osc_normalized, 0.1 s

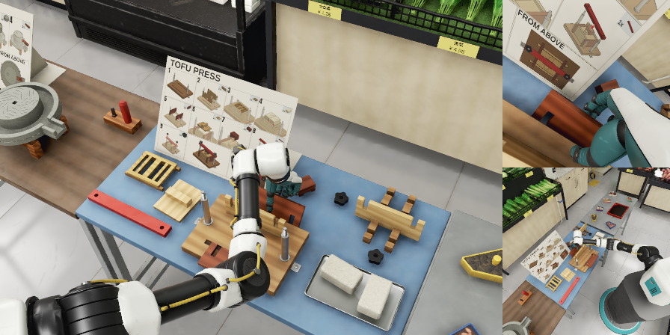R 420 -618 61, -23 24 -94, 65 -69 -33, 46, tips 15 16 124, 24 77 126, 6 77 125, -10 40 66, -22 39 60. Base. Camera -405 -348 1228, 63 -16 -76, -29 -95 -4

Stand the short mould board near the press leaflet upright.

[0.000, 0.000, 0.000, 0.000, 0.000, 0.000, 0.25, 0.000, 0.000, 0.000, 0.000, 0.000, 0.000, 0.000, 0.000, 0.000, 0.000, 0.000, 0.000, 0.000, 0.000, 0.000, 0.000, 0.000, 0.000]
